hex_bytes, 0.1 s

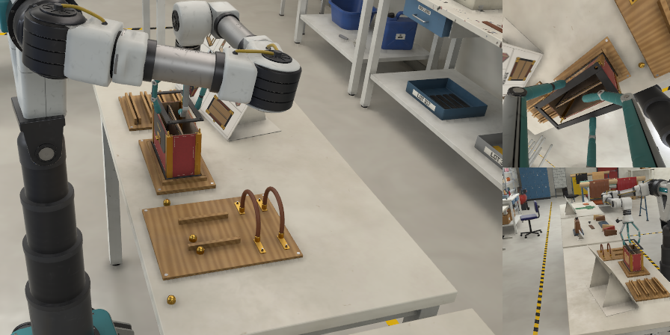R -128 734 1427, -9 96 26, -74 11 -66, 62, tips 0 -53 199, -2 -1 188, -40 41 199. Base. Camera 909, 4 53 85, 100 -8 0

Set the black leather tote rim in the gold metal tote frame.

80C8058137F581B7D8CA48007A381986383B81D78F85A82D800800800
